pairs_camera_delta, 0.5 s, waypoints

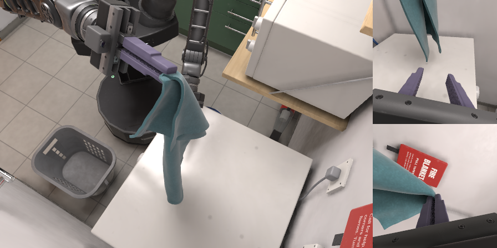R -32 -78 419, 75 54 -39, 32 -80 -51, 4. L -19 32 937, -16 99 4, -91 -17 37, 51. Camera 1810, 1 -44 -90

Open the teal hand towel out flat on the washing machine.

R: position x=+2 y=+0 z=+0 rotation rx=-0.1 ry=+0.0 rz=+0.0 grip=-4 | L: position x=+0 y=+0 z=+0
